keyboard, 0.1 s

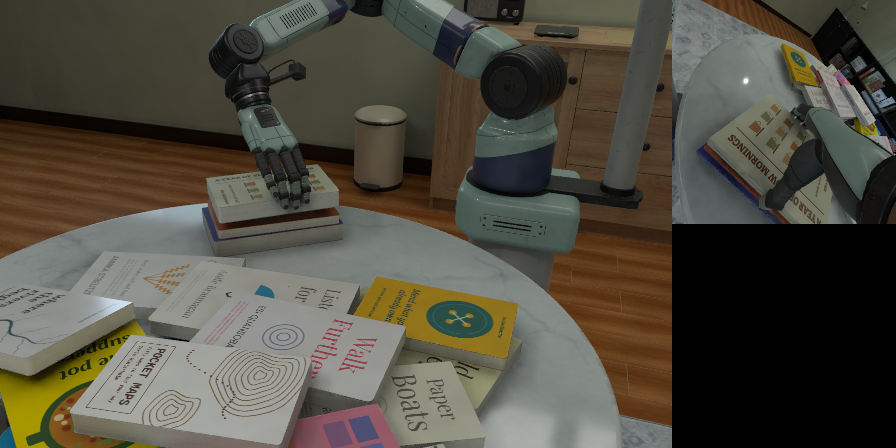R -88 424 1005, 1 100 0, 54 -1 -84, 96, tips 15 -23 117, 21 119 115, 4 114 122, -13 111 120, -28 109 99. Camera 505, 0 44 90, 100 -1 0

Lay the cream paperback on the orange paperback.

> f3
